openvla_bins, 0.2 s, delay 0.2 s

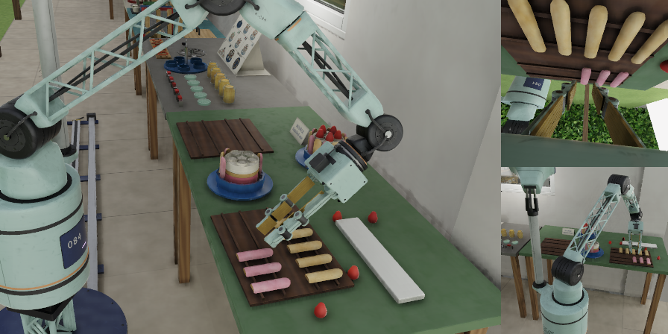R 50 148 1130, -73 68 6, 33 43 -84, 42. Base. Camera 743, 7 -88 -47

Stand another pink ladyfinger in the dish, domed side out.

129 137 133 130 127 131 62 128 128 128
